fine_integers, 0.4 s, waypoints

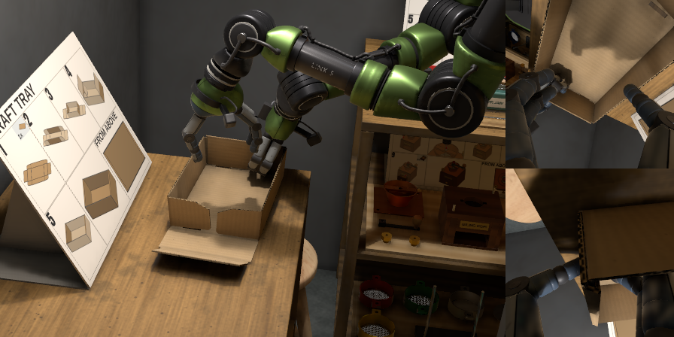R 500 -45 833, 36 3 -93, 7 100 6, 3, tips 0 -12 127, 12 9 128, -12 9 130. L 552 81 937, -13 -22 -97, 93 31 -20, 84, tips 0 51 146, 12 -50 147, -12 -49 147. Camera 404 1418 1642, 6 -87 -48, -99 -10 6
50031,-4494,83290,1203,27714,679,338,0,-1163,12707,1152,911,12799,-1151,858,12981,55232,8121,93678,17928,25249,-3997,8376,0,5136,14573,1151,-5007,14672,-1152,-4892,14656

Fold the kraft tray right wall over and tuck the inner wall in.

50008,-4480,83287,1189,27727,682,0,0,-154,12188,1152,-389,11699,-1152,-242,12482,56288,4365,95343,13856,27912,-6532,4609,0,3104,12954,1152,-2998,13061,-1152,-2916,13110
